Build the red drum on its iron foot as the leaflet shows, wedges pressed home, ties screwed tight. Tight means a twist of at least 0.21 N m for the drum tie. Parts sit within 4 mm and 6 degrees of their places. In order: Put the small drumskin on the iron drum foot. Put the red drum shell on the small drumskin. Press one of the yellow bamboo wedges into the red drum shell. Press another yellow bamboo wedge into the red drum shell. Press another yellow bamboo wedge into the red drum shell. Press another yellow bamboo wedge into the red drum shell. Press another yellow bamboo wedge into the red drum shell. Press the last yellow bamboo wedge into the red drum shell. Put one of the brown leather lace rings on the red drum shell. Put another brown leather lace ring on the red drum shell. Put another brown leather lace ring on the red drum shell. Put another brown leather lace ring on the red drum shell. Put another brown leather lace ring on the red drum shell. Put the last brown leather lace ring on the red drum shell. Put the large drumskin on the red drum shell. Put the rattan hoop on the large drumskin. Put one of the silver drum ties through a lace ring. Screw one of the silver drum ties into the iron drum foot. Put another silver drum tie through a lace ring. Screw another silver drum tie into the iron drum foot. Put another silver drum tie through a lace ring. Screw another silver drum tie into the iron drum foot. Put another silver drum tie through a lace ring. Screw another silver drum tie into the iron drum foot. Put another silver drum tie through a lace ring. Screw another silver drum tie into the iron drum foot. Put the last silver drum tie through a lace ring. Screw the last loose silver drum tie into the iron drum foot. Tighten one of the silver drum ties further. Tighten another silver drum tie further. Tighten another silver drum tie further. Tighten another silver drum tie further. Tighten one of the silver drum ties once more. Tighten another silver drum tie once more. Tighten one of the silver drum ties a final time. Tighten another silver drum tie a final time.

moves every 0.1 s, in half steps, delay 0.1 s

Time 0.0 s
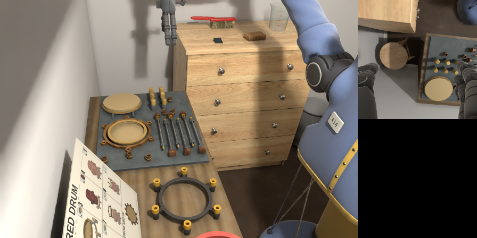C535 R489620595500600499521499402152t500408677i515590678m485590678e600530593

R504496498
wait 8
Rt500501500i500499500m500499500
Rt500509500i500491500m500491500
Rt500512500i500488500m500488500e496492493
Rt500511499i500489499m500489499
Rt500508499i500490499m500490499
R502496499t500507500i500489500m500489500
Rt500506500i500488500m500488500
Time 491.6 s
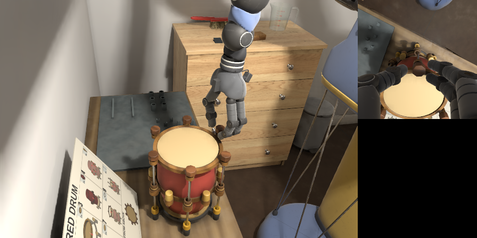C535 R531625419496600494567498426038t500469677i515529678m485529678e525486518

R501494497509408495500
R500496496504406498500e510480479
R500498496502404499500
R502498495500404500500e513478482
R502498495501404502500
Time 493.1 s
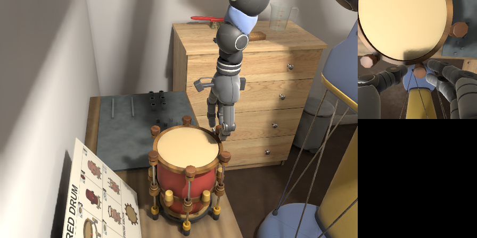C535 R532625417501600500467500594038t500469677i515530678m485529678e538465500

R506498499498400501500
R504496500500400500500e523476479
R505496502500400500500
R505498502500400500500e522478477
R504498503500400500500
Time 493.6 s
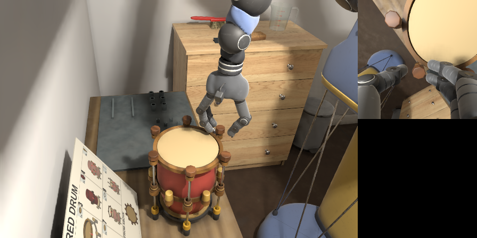C535 R533624418500600499404501529038t500469677i515530678m485529678e545457494

R503498501500412500500
R503498501500430500500
R503498501500456500500e510492488
R502498499500480500500
hold
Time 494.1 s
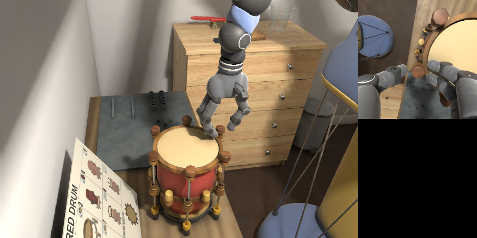C535 R533625418500600499406500466038t500469677i515530678m485529678e549454490

hold
Rt500505500i500496500m500495500
Rt500512500i500489500m500488500
Rt500512500i500489500
Rt500504500i500497500m500498500
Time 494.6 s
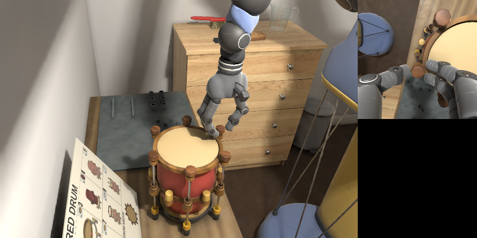C535 R533625418500600499406500466021t500478677i515521678m485521678e549454490

Rt500503498i500499499m500499499
Rt500507496i500497498m500495497
Rt500511496i500494498m500491497
hold
R503496496500506500500i500496499
R503496496500526500500t500510496i500496499m500491497
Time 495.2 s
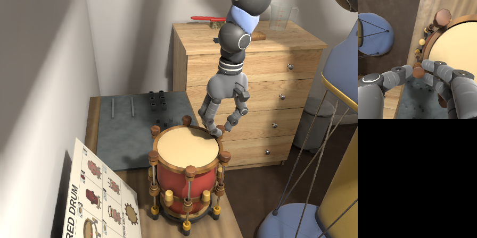C535 R533625418501600499406500466017t500479676i515517676m485520677e549454491

R502498495500550500500e463534533
R502498495500576500500m500490497e428572566
R500498496500592500500e434574563
R500498496500600500500
R502498495501602502500
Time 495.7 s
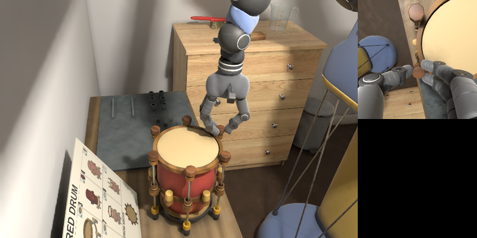C535 R532625418501600499404501527016t500479676i515516676m485520678e537466502

R502498495501602502500
R502498495500602500500e477532516
R500498496500602500500
R500498496500602500500
R501500497500602500500e479534520
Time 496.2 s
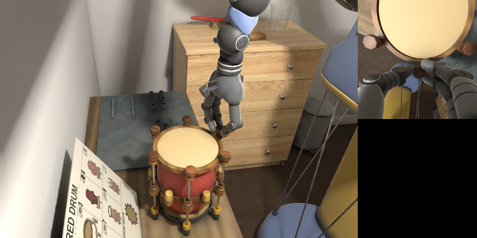C535 R532625418501600500466500594016t500481675i515517676m485522678e531474507

R501498497500602500500
R501498497500600500500e481532519
R501500497498602501500
R502500499498602501500t500508498i500495498m500487496e481534521
R504498498500600500500
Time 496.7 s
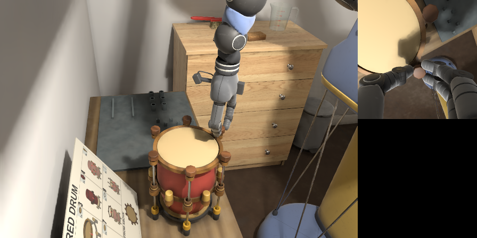C535 R531625418501600500556500583016t500481675i515517676m485522678e527482512

R503498496500598500500
R503500496500598500500e485532519
R504500498500596500500
R503500496500598500500e488528515
R503500496498598501500
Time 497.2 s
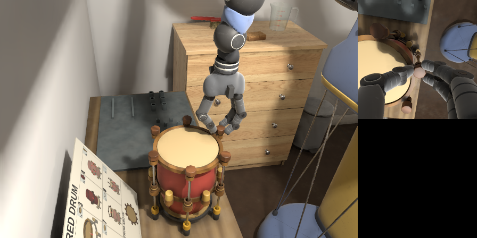C535 R531625419502600499600498506016t500481676i515517676m485522678e524489517

R504500495498596501500
R504500495500596500500e488526513
R502500495500598500500
R502500495500596500500e494514505
R502498495500592500500e497506504
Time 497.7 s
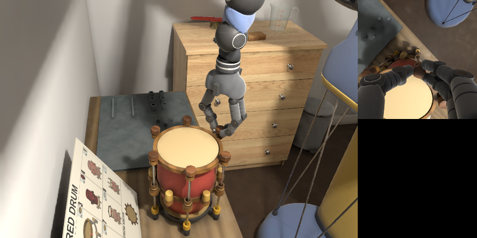C535 R532625420501600499567498425015t500481676i515517676m485521678e521495519

R502500495500590500500
R502500495498594501500e493522508
R502500495498596501500
R502500495500598500500
R502500495500598500500e491526505
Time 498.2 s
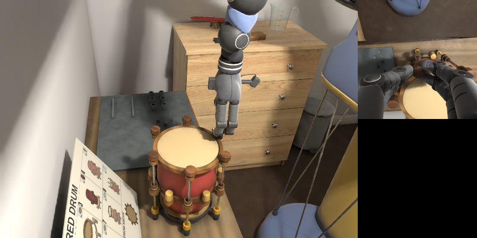C535 R533625420500600499486499401016t500480676i515516676m485520678e520499520

R502500495500586500500
R501500497498570501500
R501500497498546501500
hold
R501500497500504500500
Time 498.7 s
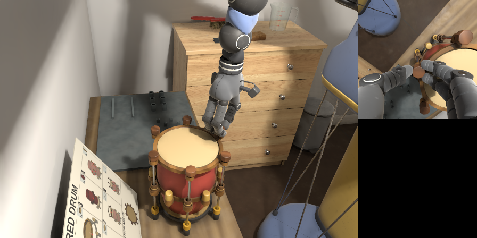C535 R533625419500600499431499428016t500480676i515516676m485520678e518503521

Re502494499
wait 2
Rt500509497i500497499m500490497
Rt500504499i500498500m500495499
R502498499t500499500i500501500m500501500
Rt500498500i500502500m500502500
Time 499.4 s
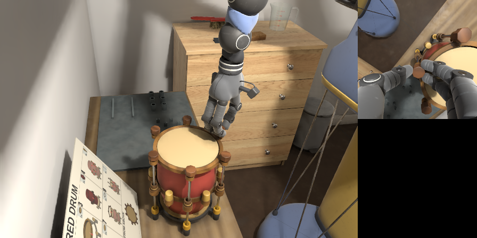C535 R533625419500600499430499428017t500479677i515516676m485521678e519502520

Rt500497500i500503500m500503500
Rt500497500i500504500m500504500
R502498499t500495500i500506501m500504500
Ri500506501
Ri500505501
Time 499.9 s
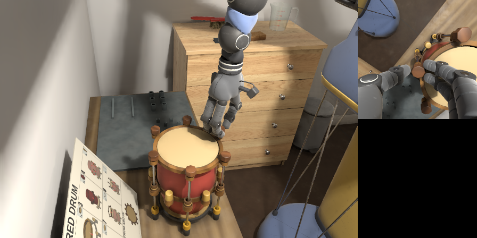C535 R533625419500600499431499428029t500473677i515523677m485526678e519502521

Ri500503501
Ri500502501
R504498498501486502500
R502498499501464502500
R502498499500438500500
R500496500500418500500e505488504
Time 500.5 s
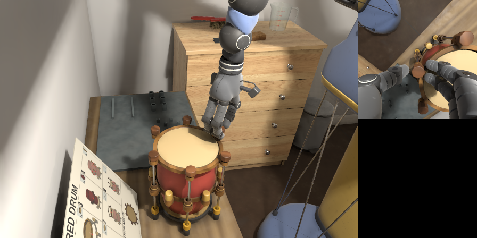C535 R533625419500600499445499417031t500472677i515526678m485526678e519501520

R498496501500406500500
R500496500500402500500e508480498
R500498500501402502500
R499496498501402502500e508478494
R499498498500402500500
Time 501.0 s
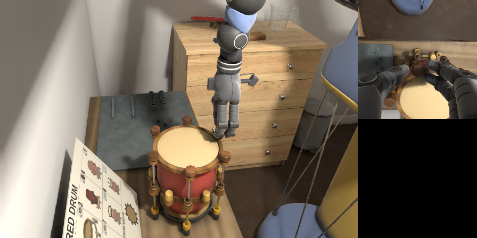C535 R532625420500600498530498404031t500472677i515526678m485526678e521495519

R498498496500402500500e508480494
R500498496500402500500
R500496496501402502500e510478488
R503498496501402502500
R501498497500402500500e512476487
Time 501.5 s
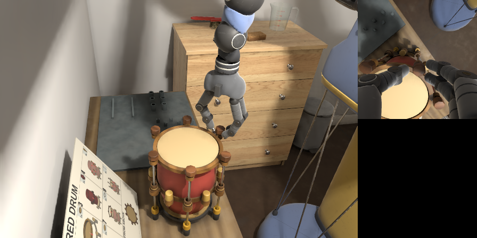C535 R531625419501600499594499465031t500472677i515526678m485526678e524489516

R502498495500402500500
R503498496500402500500
R502498495500402500500e512476485
R503496496501402502500
R504496495501404502500
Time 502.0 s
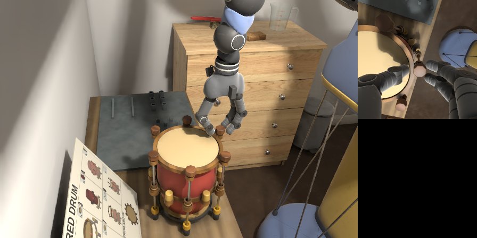C535 R531625418502600499584499554031t500472677i515526678m485526678e528481512

R504498495500404500500e512478485
R504498495500402500500
R505498497500402500500e516474483
R505496497500402500500
R505498497500402500500e516476483
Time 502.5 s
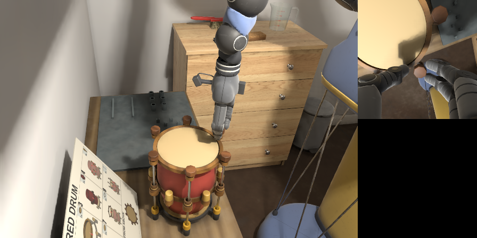C535 R532625418501600500509500600031t500472677i515526678m485526678e532474506

R505496497500402500500
R506498499500402500500e516476483
R506498499498402501500
R504498500500402500500e517476485
R505496502500402500500
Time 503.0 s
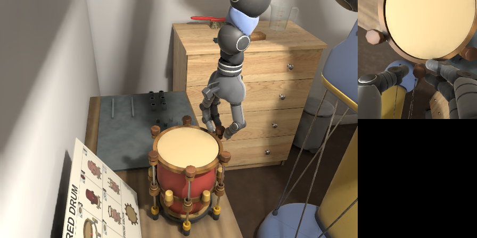C535 R532625417500600500426500568031t500472677i515526678m485526678e537466501

R504496500500402500500e520476483
R504498500500406500500
R503498501500422500500
R503498501500440500500
R503498501500466500500e505492493
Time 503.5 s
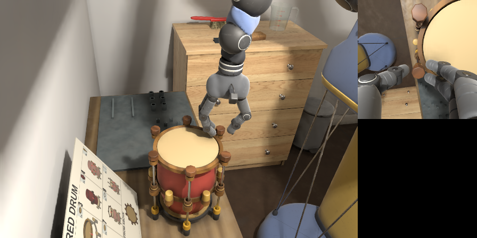C535 R533625418500600499400500492031t500472677i515526678m485526678e542461498

hold
hold
hold
Rt500504500i500496500m500495500
Rt500508500i500493500m500493500
Rt500504499i500497499m500497499
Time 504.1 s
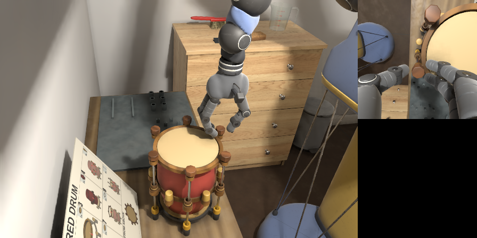C535 R533625418500600499402500483028t500474677i515524678m485524678e543460497

Rt500502500i500497500m500497500
Ri500495500m500499500
Rt500499500i500496500m500499500
R504498498500504500500i500495500
R504498498500522500500t500504499i500500499m500496499
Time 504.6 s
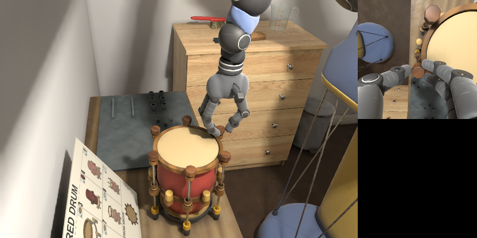C535 R533625418500600499401500484021t500476676i515517678m485522678e542460497

R503498496500546500500t500507498i500498499m500494498
R503498496500570500500t500509497i500497498m500492497e459550534
R500500496500590500500t500509497i500495498m500491497
R499500498500598500500t500508497i500495498m500489496
R501498497500598500500t500509497
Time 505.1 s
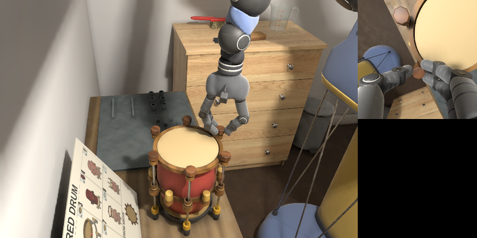C535 R532625418501600499413501549016t500480676i515515676m485521678e535469504

R503500496502598499500m500489497
R501498497502600499500e480532513
R501500497500598500500m500488496
R501500497500598500500
R501500497500598500500e481532516
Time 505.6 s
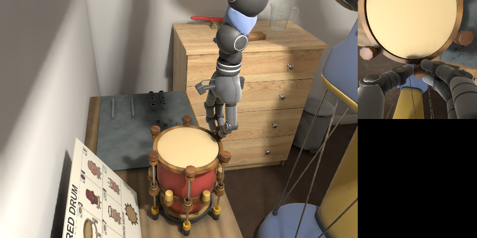C535 R531625418501600500486501599015t500481675i515516676m485522678e530477509

R501500497500600500500
R503500496500600500500
R504500498500598500500e483532515
R504500498500598500500
R503500496500598500500
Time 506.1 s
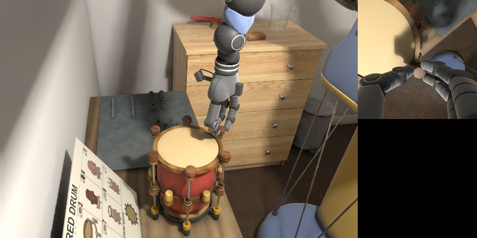C535 R531625419502600499571499571015t500481675i515516676m485522678e526484514

R503498496500598500500e486532516
R503498496500598500500
R504500495500598500500e487530514
R504500495500600500500
R504500495498600501500e489526514
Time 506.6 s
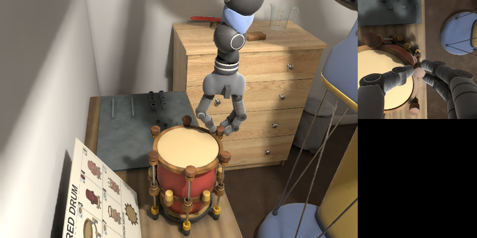C535 R531625420502600499599498487015t500481675i515516676m485522678e522492518

R504498494498596501500
R502498495500592500500
R502500495500590500500e496510505
R502500495500590500500
R502498495500592500500e496514505
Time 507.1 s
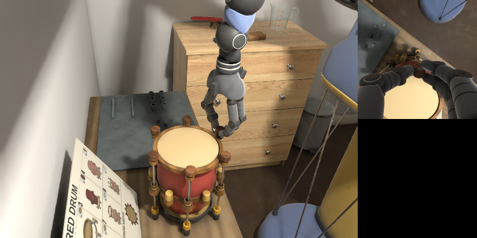C535 R532625420501600499554498416015t500481676i515515676m485521678e521496520

R502498495500594500500
R502500495498594501500e493522508
R500498496498596501500
R500498496500594500500
R500500496500594500500e492524502
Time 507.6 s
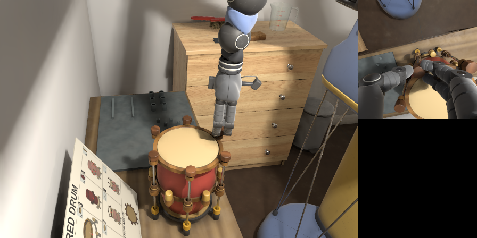C535 R533625419501600499470499405015t500480676i515515676m485521678e519501521

R500498496501582502500
R500498496501564502500
R499498498500538500500
R499498498
hold
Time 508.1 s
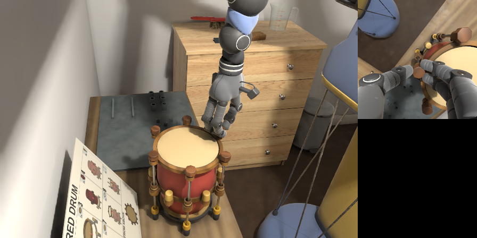C535 R533625419501600499429500430015t500480676i515515676m485521678e518504521

hold
Rt500506498i500498500m500493498
Rt500501500i500499500m500499500
Rt500499500i500501500m500501500
Rt500498500i500503500m500503500
R500498500t500497500i500505500m500504500
Rt500496500i500507500m500505500
Rt500495500i500509501m500503500
hold
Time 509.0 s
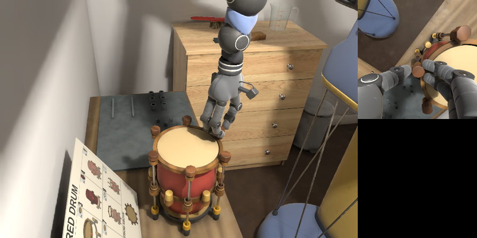C535 R533625419501600499429500430026t500475676i515521677m485526678e518504521

Ri500504501
hold
R504498498500492500500
R502498499500472500500e502494504
R500498500500448500500
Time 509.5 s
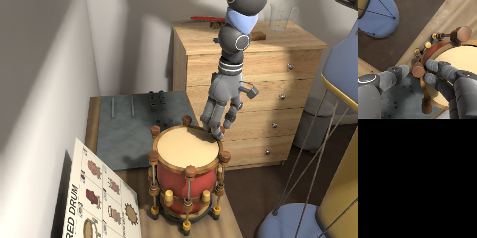C535 R533625419501600499432500426032t500472676i515526678m485526678e518504521

R500498500501426502500
R501500502501412502500e505484502
R500498500500406500500
R500496500500406500500e507480501
R499498498500406500500
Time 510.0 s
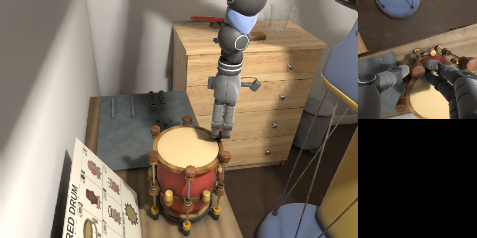C535 R532625419501600499501499400032t500472676i515526678m485526678e520498520

R499498498500404500500e507482496
R499498498500402500500
R499496498500402500500e509478495
R500498496500402500500
R500498496501402502500e509478486
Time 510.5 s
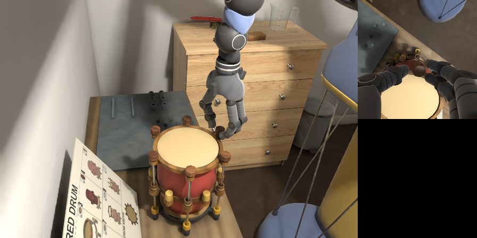C535 R531625419502600499579498439032t500472676i515526678m485526678e522493518

R502498495501402502500
R502496495500402500500e510476488
R503498496500402500500
R503496496500402500500e512476487
R503498496500402500500
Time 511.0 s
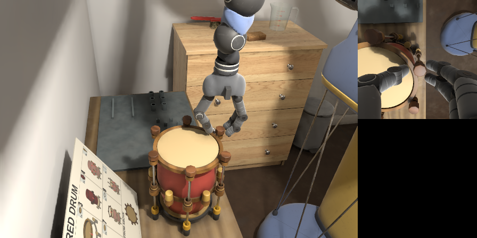C535 R531626419502600499597499526032t500472676i515526678m485526678e525485514

R502496495498402501500e514476484
R504498495500402500500
R506498495500402500500e513474482
R504498495500402500500e514474484
R505496497500402500500
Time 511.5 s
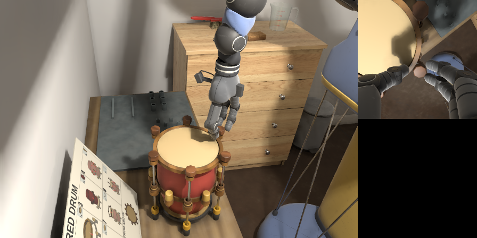C535 R531625418502600500538500592032t500472676i515526678m485526678e529478509

R505496497498402501500e515476486
R505498497498402501500
R506498499500402500500
R506498499500402500500e518476482
R504498500500402500500
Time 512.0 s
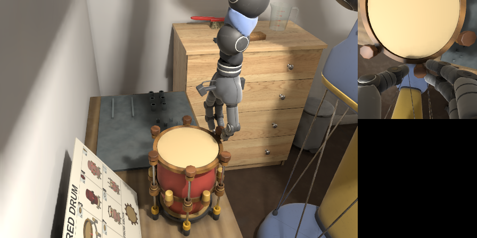C535 R532625417501600500450501586032t500472676i515526678m485526678e534470504

R504496500501402502500
R504496500500402500500e517476485
R505498502500402500500
R504498503500414500500
R503498501500430500500e513486491
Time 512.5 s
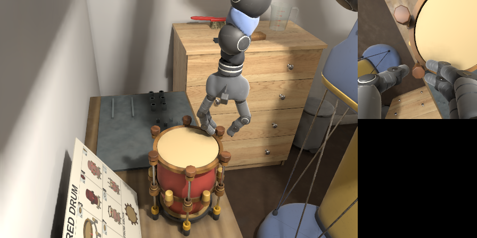C535 R533625418500600500401500513032t500472676i515526678m485526678e539464499

R503498501500454500500
R504496498500480500500
R504498498
hold
hold
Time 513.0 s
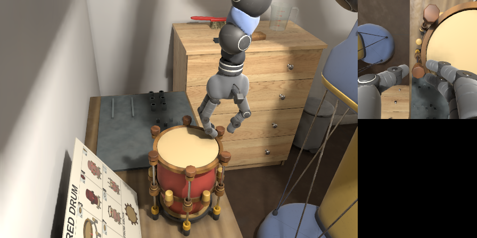C535 R533625418500600499401500485032t500472676i515526678m485526678e541462498

Rt500507500i500492500m500491500
Rt500501500i500499500m500499500
Rt500504499i500497499m500496499
Rt500504500i500496500m500499499
Rt500504501i500496501m500499500
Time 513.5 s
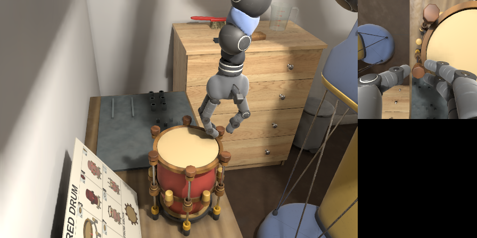C535 R533625418500600499401500486023t500477676i515522677m485523678e541462498

Rt500503501i500497501m500500501
Rt500498500i500495500
Rt500504498i500497499m500497499
Rt500508497i500495498m500493498
Rt500510496i500495497m500492497
R502498499500512500500t500509497
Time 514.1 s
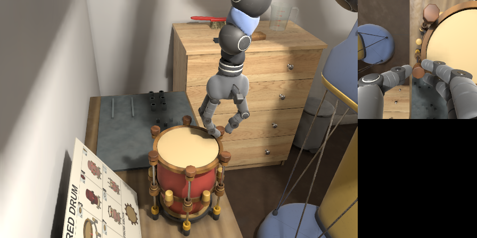C535 R533626418500600499401500486017t500479676i515516677m485522678e541462498

R501496497500532500500t500510497i500495498m500492497
R501496497500558500500
R500496496500582500500e482522514
R500498496500594500500t500510496i500495498m500491497
R500498496501598502500
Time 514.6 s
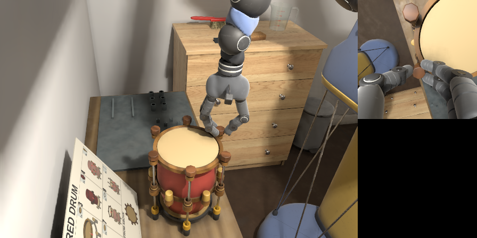C535 R533626418501600499406501534016t500480676i515515677m485521678e537466502

R500498496501598502500m500490497e477530516
R501498497500598500500
R501498497500598500500e478530518
R501498497500598500500
R501498497500598500500e481530519
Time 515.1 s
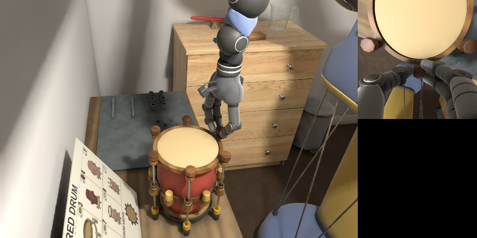C535 R532626418501600500470500595015t500481676i515516677m485522678e532474506

R501498497500598500500
R501498497500598500500
R501498497500598500500e482530518
R504498498500598500500
R504498498500598500500
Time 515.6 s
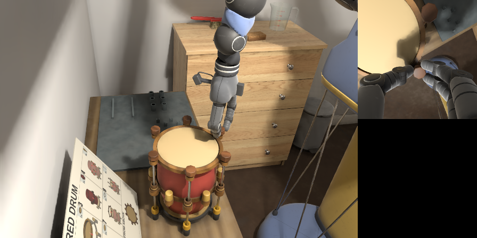C535 R531626418502600500558499582015t500481676i515516677m485522678e527482512

R503498496500598500500e485530519
R504498498500598500500
R503498496500598500500
R504498495498598501500e487528518
R504498495499598503500
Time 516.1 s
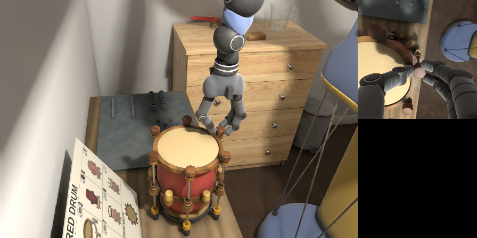C535 R531626419502600499600498503015t500482675i515516677m485522678e524489517

R504496495500598500500
R502496495500598500500e488528513
R503498496500598500500
R502498495500598500500e490524512
R502498495498600501500
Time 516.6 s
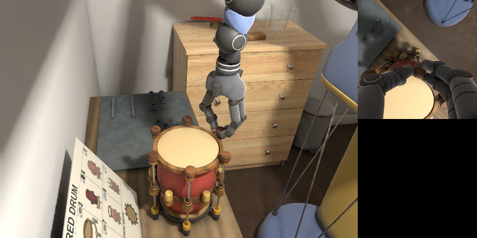C535 R532626420502600499564498423015t500481676i515516677m485522678e521496519

R502498495499598503500
R500498496501596502500e491522505
R500496496500596500500
R500498496500594500500e494520505
R500498496500594500500i500496499
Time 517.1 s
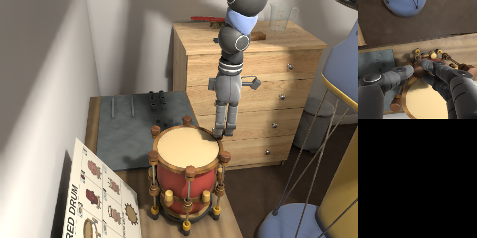C535 R533626419501600499479499402015t500481676i515516676m485521678e519502521

R500496496500582500500
R498498496500566500500e495516503
R499498498501540502500
R499496498501516502500
hold
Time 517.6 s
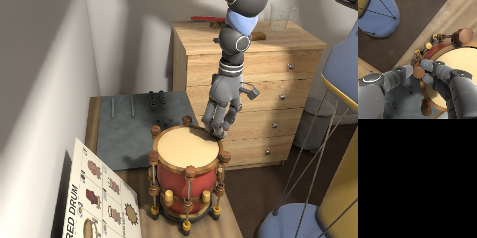C535 R533626419500600499429500430015t500480676i515515677m485521678e518505520

hold
Rt500507498i500498500m500494498
Rt500502500i500499500m500498500
Rt500499500i500501500m500501500
Rt500498500i500503500m500503500
Rt500497500i500504500m500504500
Rt500496500i500507500m500505500
